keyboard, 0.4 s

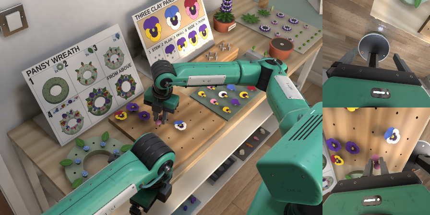R 35 915 824, 0 100 0, 92 0 -40, 21. L 9 787 420, 1 100 -1, 53 0 85, 110. Base. Camera 1019, 3 72 69, 100 -4 0

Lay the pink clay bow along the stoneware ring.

R> a66 s88 e10 x20
